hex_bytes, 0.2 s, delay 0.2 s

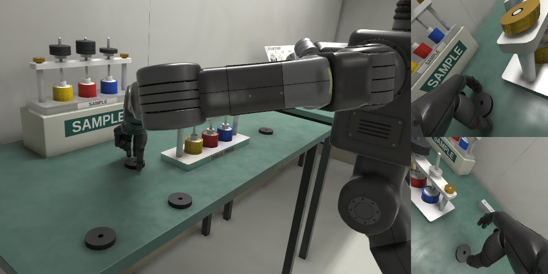R 254 290 1230, -2 100 1, -93 -2 38, 75, tips 15 1 124, 24 92 126, 6 92 125, -10 40 66, -22 39 59. L -161 403 868, -1 100 0, 39 1 -92, 75, tips 15 -1 124, 24 -92 126, 6 -92 125, -10 -40 66, -21 -39 59. Base. Camera 1272, 3 35 94, 100 -9 0

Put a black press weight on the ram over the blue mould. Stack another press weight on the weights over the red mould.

7A87CC9837F480181836A8008008008008008008008008008008008008008008008048007FE800800800373800800800800800800800800800800800800800800800800800800
